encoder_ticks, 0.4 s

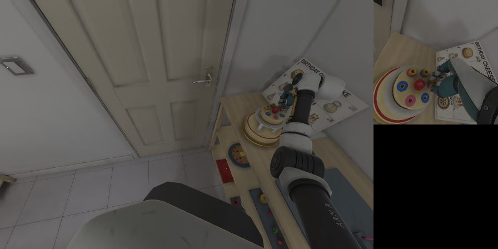R joints 53 3 58 10 -75 -14, 688 -243 194, 0 -2 -100, 98 21 0, 8, tips 15 33 124, 24 55 126, 6 58 126, -10 43 56, -22 42 51. Torso joints 462. Base. Camera 61 24 695, 55 22 -80, 37 -93 0
2650,2087,2709,2162,1199,1888,8,15,33,124,24,55,126,6,58,126,-10,43,56,-22,42,51,462,0,0,2048

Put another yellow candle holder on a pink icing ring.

2647,2087,2706,2162,1204,1887,0,15,41,122,23,51,124,6,53,124,-10,44,55,-22,42,51,462,0,0,2048
